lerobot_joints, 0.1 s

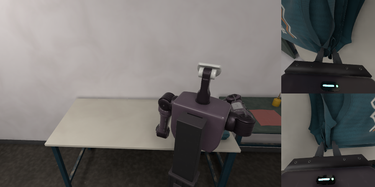R joints 84 -13 -114 100 -77 -26 168, 321 91 54, 32 -2 -95, 57 -80 20, 26. L joints 2 6 15 104 -71 -64 -84, 513 221 59, 48 -22 -85, -46 76 -46, 27. Torso joints 767. Base. Camera -865 -209 1123, 71 49 -50, 56 -83 -3
{"right_j1.pos": 84.5, "right_j2.pos": -13.2, "right_j3.pos": -113.7, "right_j4.pos": 99.6, "right_j5.pos": -77.3, "right_j6.pos": -25.8, "right_j7.pos": 168.0, "right_grip.pos": 23, "left_j1.pos": 1.8, "left_j2.pos": 6.1, "left_j3.pos": 15.0, "left_j4.pos": 104.3, "left_j5.pos": -70.9, "left_j6.pos": -63.8, "left_j7.pos": -84.1, "left_grip.pos": 25, "t1.pos": 766.6, "forward.pos": 0.0, "left.pos": 0.0, "turn_left.pos": 0.0}

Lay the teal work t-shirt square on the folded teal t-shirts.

{"right_j1.pos": 83.8, "right_j2.pos": -14.6, "right_j3.pos": -113.5, "right_j4.pos": 97.7, "right_j5.pos": -76.9, "right_j6.pos": -24.8, "right_j7.pos": 166.4, "right_grip.pos": 25, "left_j1.pos": 1.4, "left_j2.pos": 6.2, "left_j3.pos": 16.9, "left_j4.pos": 104.3, "left_j5.pos": -73.3, "left_j6.pos": -63.3, "left_j7.pos": -83.5, "left_grip.pos": 26, "t1.pos": 765.9, "forward.pos": 0.0, "left.pos": 0.1, "turn_left.pos": 0.0}
